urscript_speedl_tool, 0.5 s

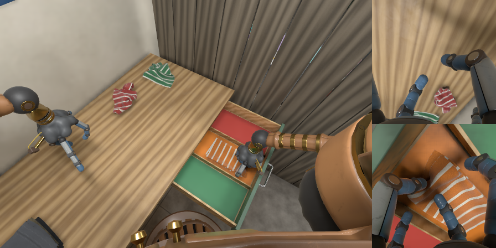R 332 996 382, 0 100 0, -83 0 56, 27, tips 0 -33 179, 85 0 179, 0 14 179, -84 0 179. L -470 699 369, 6 100 5, -89 8 -45, 44, tips 0 32 179, 146 0 157, 0 -31 179, -146 0 157. Base. Head -15 57. Camera 1739, 0 84 54, 100 0 0

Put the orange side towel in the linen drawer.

speedl(in_tool([-0.001, -0.002, -0.037, 0.00, 0.00, 0.00]), a=5) # right
rq_move(219) # right
set_thumb([0.000, 0.000, 0.000]) # right
set_index([0.000, 0.000, 0.000]) # right
set_middle([0.000, 0.000, 0.000]) # right
set_ring([0.000, 0.000, 0.000]) # right
speedl(in_tool([0.000, 0.000, 0.000, 0.00, 0.00, 0.00]), a=5) # left
rq_move(198) # left
set_thumb([0.000, 0.000, 0.000]) # left
set_index([0.000, 0.000, 0.000]) # left
set_middle([0.000, 0.000, 0.000]) # left
set_ring([0.000, 0.000, 0.000]) # left
set_base([0.000, 0.000, 0.000])
set_head([0.00, 0.00])
